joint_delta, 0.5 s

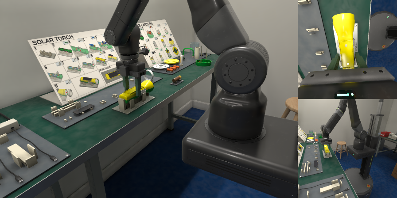R joints -3 36 106 0 39 -84, 460 -41 58, 0 0 -100, -100 6 0, 49. Torso joints 436. Base. Camera -31 561 370, 52 -75 -41, -83 -55 -5

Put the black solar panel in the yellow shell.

R499483496500521501500 B500500500
